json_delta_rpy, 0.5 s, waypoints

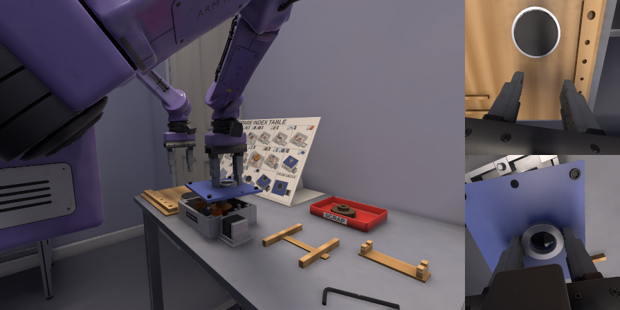R 423 -37 107, 0 -1 -100, 99 -17 0, 52. L 410 199 107, 0 -1 -100, -98 21 0, 48. Base. Camera 86 -498 253, 61 78 -14, 79 -61 -2

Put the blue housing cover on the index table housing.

{"right": {"position": {"x": -5.1, "y": 23.1, "z": -10.9}, "rotation": {"roll": 0.4, "pitch": -0.2, "yaw": 8.9}, "grip": 0.44}, "left": {"position": {"x": -0.3, "y": 2.4, "z": 0.0}, "rotation": {"roll": 0.5, "pitch": 0.1, "yaw": 0.0}}}
